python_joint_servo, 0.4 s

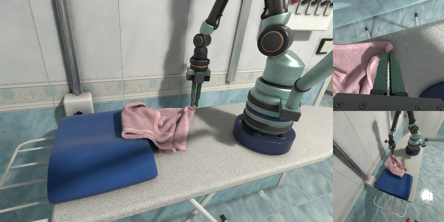R joints 13 14 145 22 -129, 249 -60 917, -1 0 -100, -91 -42 1, 3. Camera 69 610 1244, 36 -81 -47, -90 -43 5
arm.servo_j([0.235, 0.241, 2.525, 0.383, -2.243])
arm.gripper.move(0.003)

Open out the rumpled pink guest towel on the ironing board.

arm.servo_j([0.242, 0.285, 2.535, 0.329, -2.749])
arm.gripper.move(0.000)
